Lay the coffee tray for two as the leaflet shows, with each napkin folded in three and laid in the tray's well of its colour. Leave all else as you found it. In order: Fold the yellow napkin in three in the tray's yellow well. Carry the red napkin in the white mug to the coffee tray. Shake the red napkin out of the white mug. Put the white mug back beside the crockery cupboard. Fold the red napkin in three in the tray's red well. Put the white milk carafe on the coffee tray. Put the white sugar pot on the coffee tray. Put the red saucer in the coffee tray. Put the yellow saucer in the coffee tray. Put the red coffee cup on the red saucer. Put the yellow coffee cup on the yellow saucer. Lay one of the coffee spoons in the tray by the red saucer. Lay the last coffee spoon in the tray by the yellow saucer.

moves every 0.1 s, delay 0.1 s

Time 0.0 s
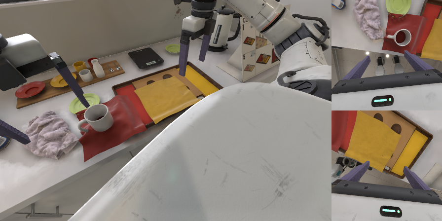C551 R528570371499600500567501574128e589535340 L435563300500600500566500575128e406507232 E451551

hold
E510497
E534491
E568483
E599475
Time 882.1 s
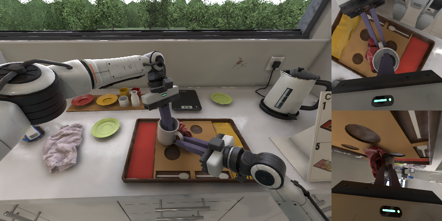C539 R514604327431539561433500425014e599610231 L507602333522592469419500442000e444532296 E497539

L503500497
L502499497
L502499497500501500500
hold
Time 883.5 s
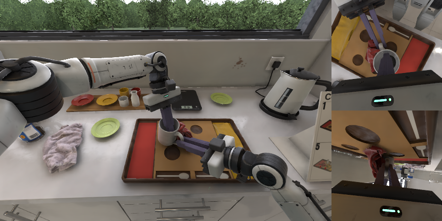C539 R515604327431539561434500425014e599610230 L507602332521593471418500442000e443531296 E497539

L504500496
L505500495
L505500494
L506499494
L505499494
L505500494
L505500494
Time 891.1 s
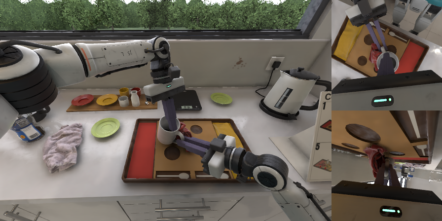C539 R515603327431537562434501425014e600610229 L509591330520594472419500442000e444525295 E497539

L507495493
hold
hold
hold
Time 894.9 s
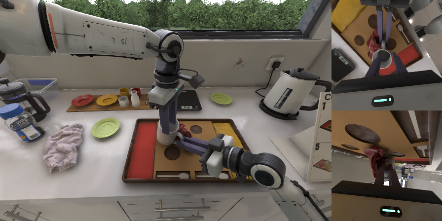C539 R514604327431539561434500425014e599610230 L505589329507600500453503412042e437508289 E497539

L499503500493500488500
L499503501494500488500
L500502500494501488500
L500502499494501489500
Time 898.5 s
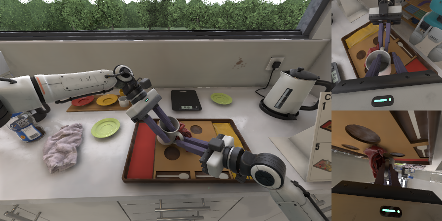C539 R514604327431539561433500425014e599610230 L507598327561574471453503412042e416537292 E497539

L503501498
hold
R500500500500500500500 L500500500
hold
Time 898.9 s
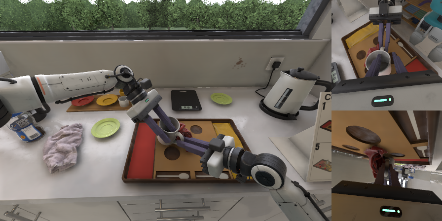C539 R515604327432540561433500426014e599610230 L507598327561574471453503412042e416537292 E497539

L499500500
hold
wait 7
L502500499
L503500498499500499500
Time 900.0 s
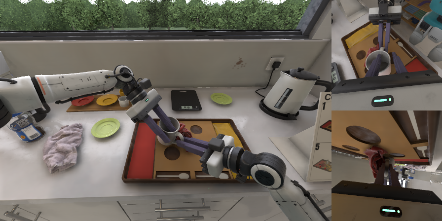C539 R515604327432540561433500426014e599610230 L507598327561574471453503412042e416537292 E497539

L504500497
L504500497
hold
L503500497
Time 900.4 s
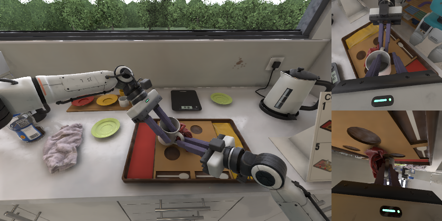C539 R515605327432540562433500426014e599610230 L508598327561573470454503411042e416537292 E497539

hold
L503500497499501499500
hold
hold
L503500497500501498500
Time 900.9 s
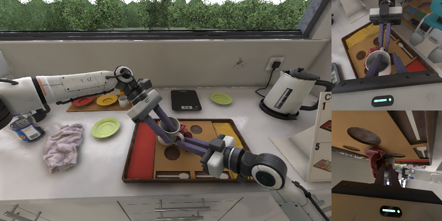C539 R515605327432540562433500426014e599610230 L508598327562573470454503411042e416538292 E497539

L503499497499501498500
L503498497498501498500
L504498497499501497500
hold
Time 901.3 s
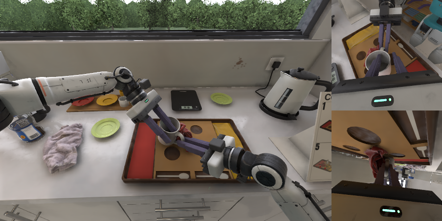C539 R515604327432540562433500426014e599610230 L508598327564571470454503411042e415539292 E497539

hold
hold
L504497497499501499500
L504497497498502498500
L504496497498502497500
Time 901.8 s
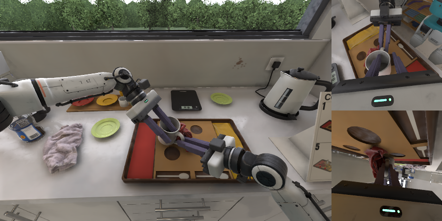C539 R515604327432539562433500426014e599610230 L508598327564570469454503411042e416539292 E497539

L504496497499501497500
L504497497499501497500
hold
hold
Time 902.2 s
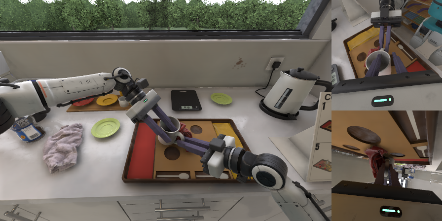C539 R515604327432539562433500426014e599610230 L508597327566568468454503411042e415540292 E497539

hold
L504497496499501498500
L504497496499501497500
L504496496499501497500
L504495496498501497500
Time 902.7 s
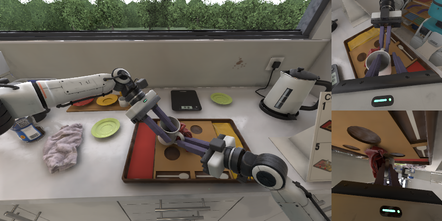C539 R515604327432539562433501426014e599610230 L508597327567567468454503411042e415541292 E497539

hold
hold
L504498497500502498500
hold
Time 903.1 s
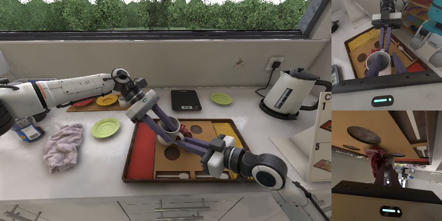C539 R515604327432539562433501426014e599610230 L508596327568566467454503411042e415541292 E497539

hold
L504497496499501498500
L504497496498501497500
L504496496
L504496496499502497500
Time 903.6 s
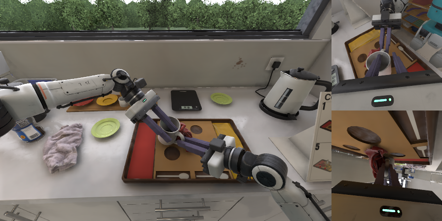C539 R515604327432539562433500426014e599610230 L509596327569564466454502411042e415542292 E497539

hold
hold
L504497497499501497500
L504496497
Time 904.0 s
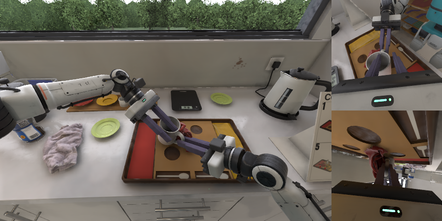C539 R515604327432539562433501426014e599610230 L509595327569563466454503411042e415543292 E497539

L504496497499501497500
L504496497498501496500
L504496497
hold
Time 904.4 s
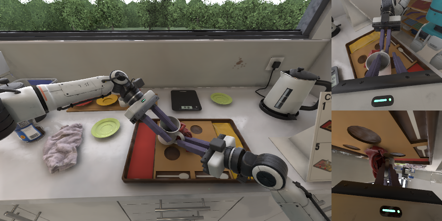C539 R515604327432539562433501426014e599610230 L509595327571561465454502411042e414544292 E497539

hold
hold
L505496497
L505496497499501496500
L505495496
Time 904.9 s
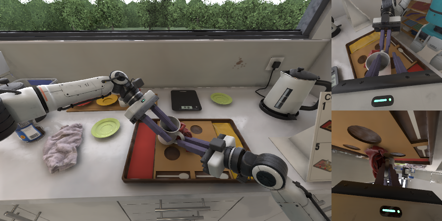C539 R515604327432539562433501426014e599610230 L509595326572560464454502411042e414544292 E497539

L505494497499502496500
L506495497499502496500
hold
hold
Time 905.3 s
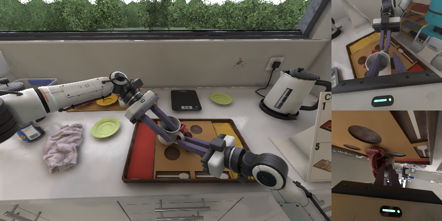C539 R515604327432539562433501426014e599610230 L509595326572559464453503412042e415545292 E497539

hold
L505494497498501496500
L505494496498501495500
L505493497498501495500
L505492497498501495500
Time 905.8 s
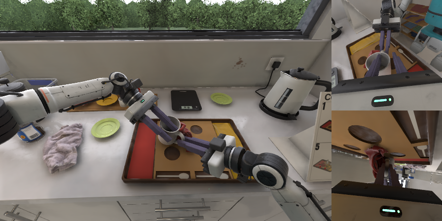C539 R515604327432540562433501426014e599610230 L509595326573558463453502412042e415545292 E497539

hold
hold
R497503500 L505493497498501495500
L506493497498501494500
L506492497498501494500
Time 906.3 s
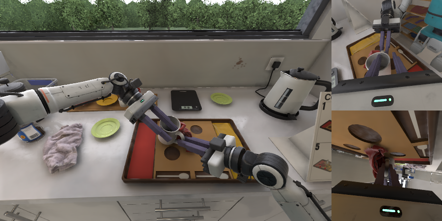C539 R515603327432540562433501426014e599610230 L509594326573557463453502412042e415546292 E497539

L506492496498501494500
L506492496
hold
hold
hold
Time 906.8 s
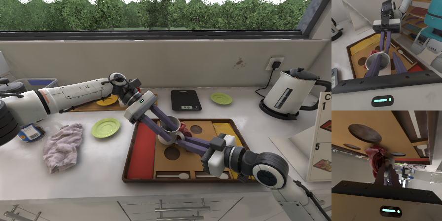C539 R515603327432540562433501426014e599610230 L509594326574556462454502411042e414546292 E497539

L506492497498501494500
L506491497497501493500
L506490496
L506490496498501493500
L506491496498501493500
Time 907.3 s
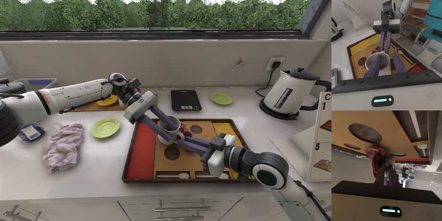C539 R515603327432540562433501426014e599610231 L509594326575555462454502411042e414546292 E497539

hold
hold
L507490496498501493500
L507490496497501492500
L507489496
